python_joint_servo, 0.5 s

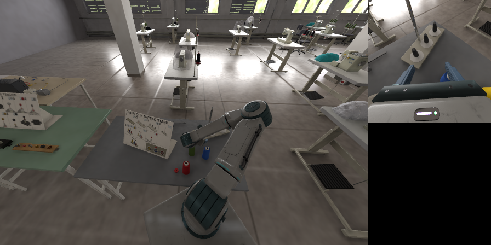R joints 72 66 60 139 48 -89 141, 434 -247 178, 32 -68 -66, -91 -42 0, 79. Torso joints 612. Base. Head -27 44. Camera -3 113 867, 64 -33 -70, -46 -89 0
arm.servo_j([1.248, 1.158, 1.055, 2.430, 0.836, -1.550, 2.464])
arm.gripper.move(0.079)
torso.move(0.612)
base.move(0.000, 0.000, 0.000)
head.move(-0.473, 0.770)

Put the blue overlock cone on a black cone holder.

arm.servo_j([1.244, 1.161, 1.053, 2.424, 0.837, -1.548, 2.461])
base.move(-0.075, 0.000, 0.000)
head.move(-0.472, 0.770)
